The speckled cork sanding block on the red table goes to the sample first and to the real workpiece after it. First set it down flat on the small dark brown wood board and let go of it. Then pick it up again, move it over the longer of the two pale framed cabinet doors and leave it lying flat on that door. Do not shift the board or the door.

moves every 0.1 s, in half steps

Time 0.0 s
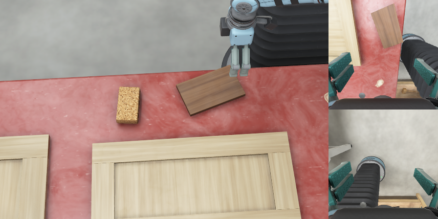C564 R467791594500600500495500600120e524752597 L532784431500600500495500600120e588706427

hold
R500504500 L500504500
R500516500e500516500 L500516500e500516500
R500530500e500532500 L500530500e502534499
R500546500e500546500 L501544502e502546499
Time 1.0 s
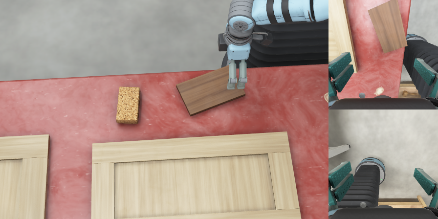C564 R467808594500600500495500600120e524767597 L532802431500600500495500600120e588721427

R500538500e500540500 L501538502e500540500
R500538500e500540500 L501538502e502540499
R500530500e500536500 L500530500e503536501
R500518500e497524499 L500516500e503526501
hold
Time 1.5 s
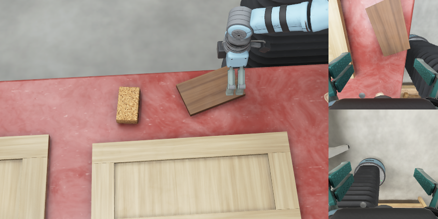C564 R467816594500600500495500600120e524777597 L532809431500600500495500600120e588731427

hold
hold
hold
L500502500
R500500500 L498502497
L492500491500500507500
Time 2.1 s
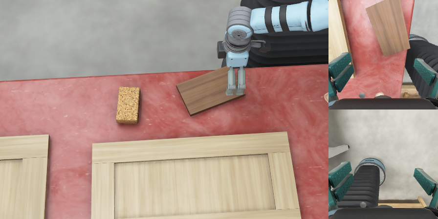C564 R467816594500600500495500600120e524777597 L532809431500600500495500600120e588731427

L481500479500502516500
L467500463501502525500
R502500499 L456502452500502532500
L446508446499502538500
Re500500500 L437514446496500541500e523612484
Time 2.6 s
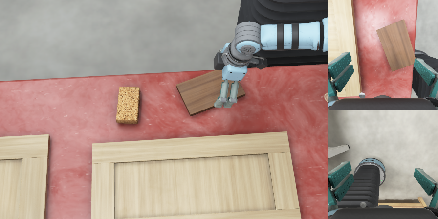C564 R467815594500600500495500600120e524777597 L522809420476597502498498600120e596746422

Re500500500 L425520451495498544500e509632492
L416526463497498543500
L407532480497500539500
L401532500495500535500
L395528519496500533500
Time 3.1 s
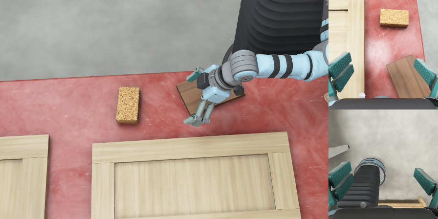C564 R467815593500600500495500600120e524777596 L500816412443582502500497600120e589782425

L398522536496502525500
L409512546496502521500
L422506549496502516500
L443500542495502512500
L463498528498502508500
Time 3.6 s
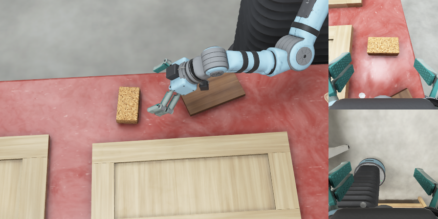C564 R467816594500600500495500600120e524777596 L477820424431572503504499600120e572797439

L484498512
L495498503499500503500
L500500500
hold
hold
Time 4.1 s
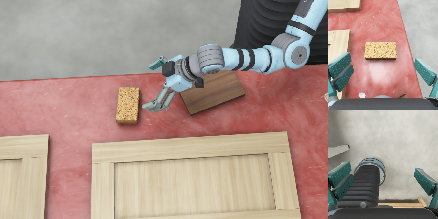C564 R467816594500600500495500600120e524777596 L475820425429571503504500600120e570798440

L484508500499500503500
L464522498500500507500
L449532495501500509500
L439536494501498509500
L444532495500498507500
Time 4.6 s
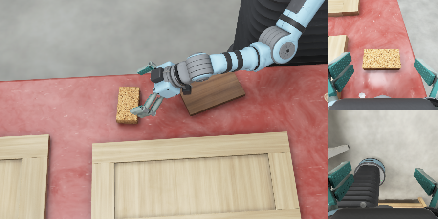C564 R467816594500600500495500600120e524777596 L464826424426567504505499600120e561797446

L459524496498498508500
L477512497
hold
hold
hold
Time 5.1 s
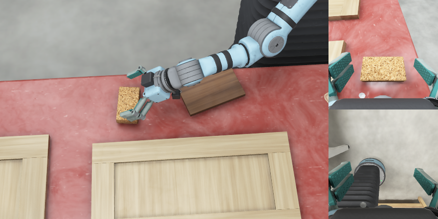C564 R467816594500600500495500600120e524777596 L458830423423564503504500600120e555795450

L500518500
L500536500
L500542500
L501540502
L501530502
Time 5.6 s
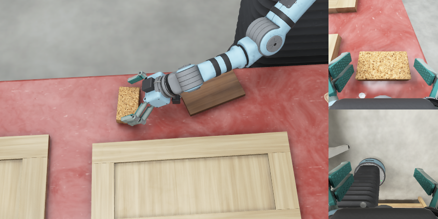C564 R467816594500600500495500600120e524777596 L458838424423564504504500600120e554796451

L502520499
L502510499
hold
hold
L500500500500500500480
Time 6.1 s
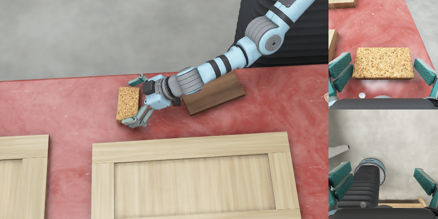C564 R467816594500600500495500600120e524777596 L458841423423564503504500600120e554796452

hold
hold
hold
L500496500
L500482500
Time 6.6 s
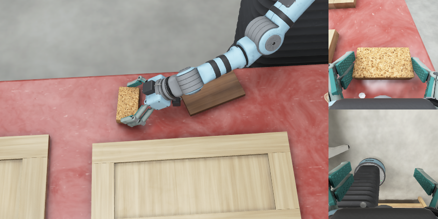C564 R467816594500600500495500600120e524777596 L458841423423564503504500600109e554796452

L501464502
L501456502
L500460500
L500474500
hold
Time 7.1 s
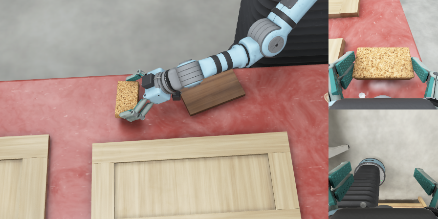C564 R467816594500600500495500600120e524777596 L458832424423564503504500600109e555796450

hold
hold
L521496504500510500500
L542492508500520500500
L563490512500528500500
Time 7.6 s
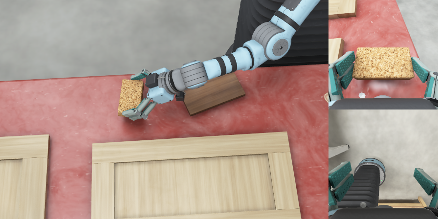C564 R467816594500600500495500600120e524777596 L462831424424564508511501599109e560798447

L574490517502534499500
L580492519502540499500
L582494518502542499500
L583496519502542499500
L583498519503540498500
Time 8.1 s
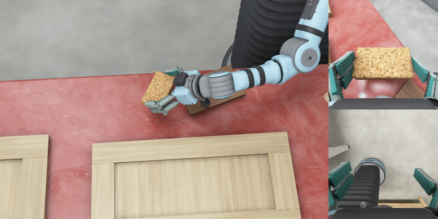C564 R467816594500600500495500600120e524777597 L484829429430564532543502590109e578797436

L584498518503540498500
L583498517502540499500
L584500518502540499500
L583502519502540499500
L580508519502540499500
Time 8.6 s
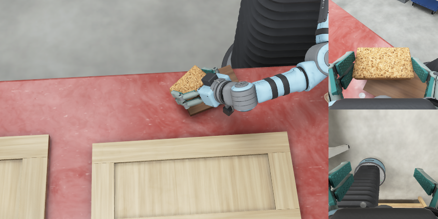C564 R467816594500600500495500600120e524777597 L506829434446564554572501570109e592789428

L573514515501536497500
L557526511501526497500
L542534508501516497500
L522534506501508497500
L506528503
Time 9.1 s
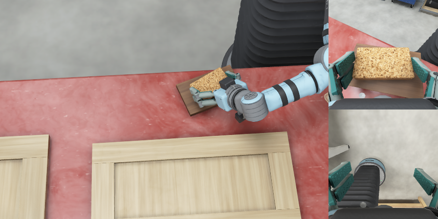C564 R467816594500600500495500600120e524777597 L520836436459564565584500554109e595789428

L501516502
hold
hold
hold
L500502500
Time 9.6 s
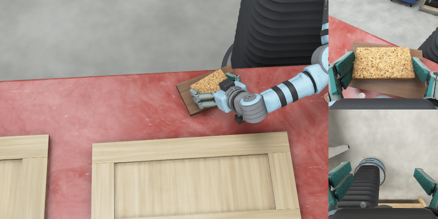C564 R467816594500600500495500600120e524777596 L520838436459564565585500553109e595791428

L500504500
L500504500
L500504500
L500500500
hold
hold
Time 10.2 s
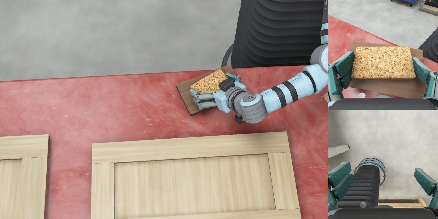C564 R467816594500600500495500600120e524777596 L519839436459564565584500553109e594791429

hold
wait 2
L501500502500500500514
hold
hold
L502498499
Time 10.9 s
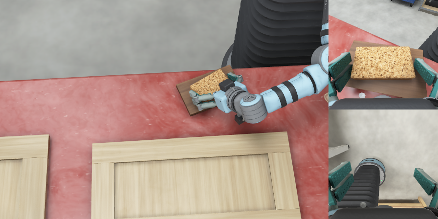C564 R467816594500600500495500600120e524777596 L520839436459564565584500553120e595791429

L502496499
L500482500499500498500
L501466502496500498500
L501458502494500497500
L501458502493500495500
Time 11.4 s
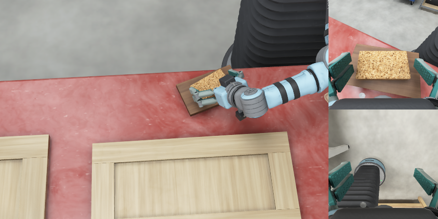C564 R467816594500600500495500600120e524777596 L520832436460567562584500554120e597785426

L502464499493500495500
L500472500
L501486502499502498500
hold
L500500500
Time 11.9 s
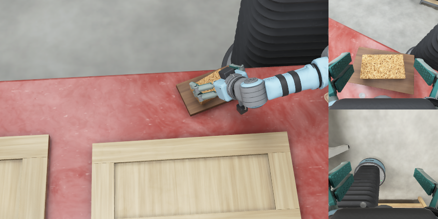C564 R467816594500600500495500600120e524777596 L520827436463571560585500553120e597779424

hold
hold
L500514500494500497500
L500528500489498493500
L499538503490498494500
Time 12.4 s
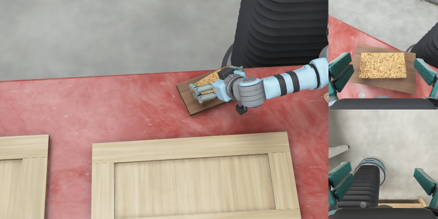C564 R467816594500600500495500600120e524777596 L520830436464574557584500554120e596782425

L499540503494500497500
L498534501
L498524501
L501514502
L501504502
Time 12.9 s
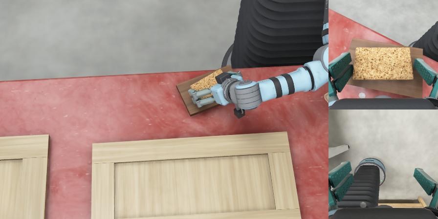C564 R467816594500600500495500600120e524777596 L520838437465576555584500554120e595788427

hold
L500498500500500500480
hold
hold
hold
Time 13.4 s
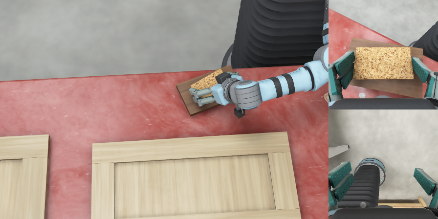C564 R467816594500600500495500600120e524777596 L519838437465576555584500554109e595788427

L500496500
L500482500
L500464500
L500456500
L501460502
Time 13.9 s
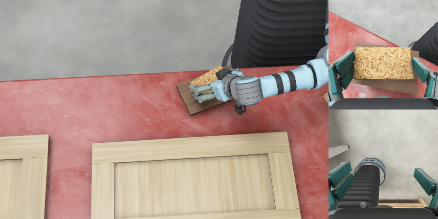C564 R467816594500600500495500600120e524777596 L519831437465577554584500554109e596783425

L503476501
L500492500500500500500
hold
L500500500
hold
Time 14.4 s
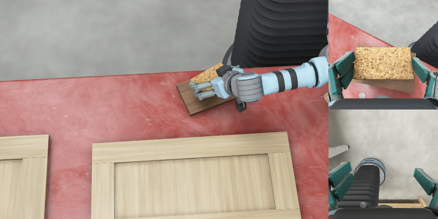C564 R467816594500600500495500600120e524777596 L519828437465577554584500554109e596780424

hold
L491496489500492500500
L482496473500480500500
L474496459500472500500
L471494450498466501500
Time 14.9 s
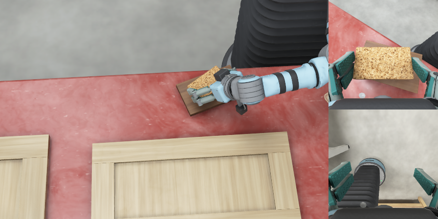C564 R467816594500600500495500600120e524777596 L516828431459576550577499564109e596781424

L471494445498462501500
L473494442497460499500
L476494438497460499500
L477494437498460501500
L482498437498462501500
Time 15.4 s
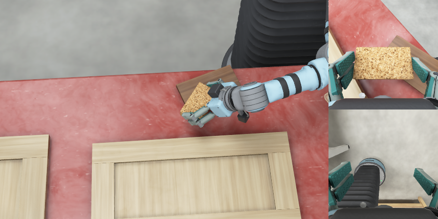C564 R467816594500600500495500600120e524777597 L509826415445577532549499587109e595780424

L487498434497460499500
L492498433497460499500
L496498433497462499500
L499498434498462501500
L501500430497460502500
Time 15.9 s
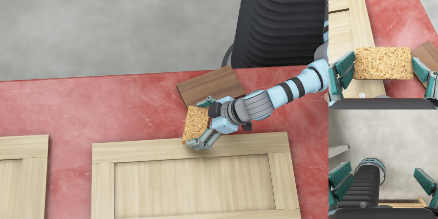C564 R467816594500600500495500600120e524777597 L507826397437577510515499599109e593779424

L507502432496460500500
L511500431497460499500
L515502434499460498500
L518504434497460499500
L522506434497460499500
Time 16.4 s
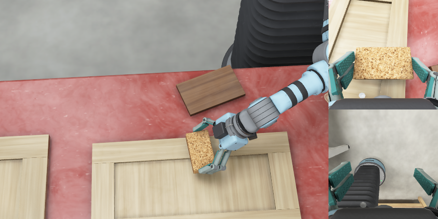C564 R467816594500600500495500600120e524777597 L510827379439578487478499598109e593779424

L526508437497462499500
L529512442496464498500
L530518448497466499500
L524526458497472499500
L515534470497482499500
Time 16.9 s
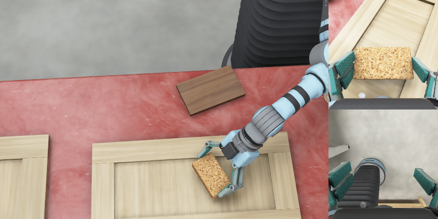C564 R467816594500600500495500600120e524777597 L518831364446578468449500586109e591781425

L508534482
L501528495
L500516500499498498500
hold
hold
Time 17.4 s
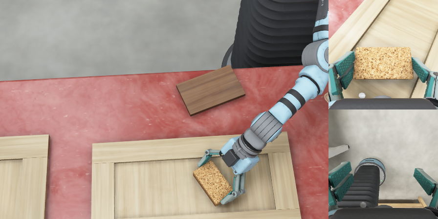C564 R467816594500600500495500600120e524777596 L518837361447578465445501584109e587785427

hold
L501506502499500498514
hold
hold
L500498500
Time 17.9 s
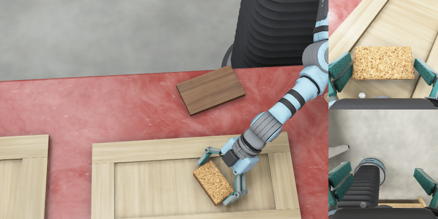C564 R467816594500600500495500600120e524777596 L518838362448578464445502584120e588785427

L500494500
L503476501
L505454501
L506432499
L508420498
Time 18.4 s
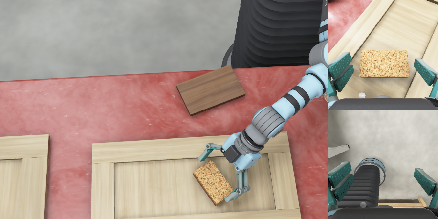C564 R467816594500600500495500600120e524777596 L519828361448578464445502583120e592780424

L509422495503502501500
L509432492
L508444491
L508456493
L504476495
